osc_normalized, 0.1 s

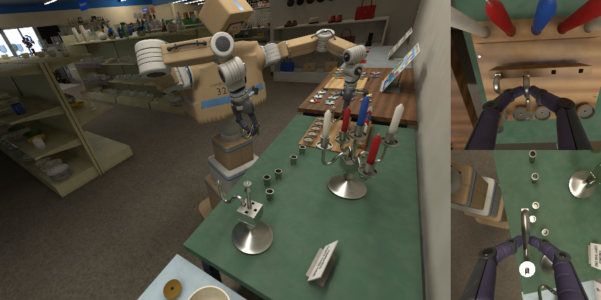R 387 -135 264, -4 25 -97, 98 18 1, 6, tips 0 -11 145, 0 11 146. L 339 532 99, 0 0 -100, 40 -92 0, 5, tips 0 12 145, 0 -9 146. Base. Camera 970 -549 637, -76 39 -53, 52 84 -12

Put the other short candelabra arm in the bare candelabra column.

[0.000, 0.000, 0.000, 0.000, 0.000, 0.000, 1.00, 0.000, 0.000, 0.000, 0.000, 0.000, 0.000, -0.003, -0.005, 0.015, 0.000, 0.000, 0.000, 1.00, 0.000, 0.000, 0.000, 0.000, 0.000, 0.000, 0.000, 0.000, 0.000]
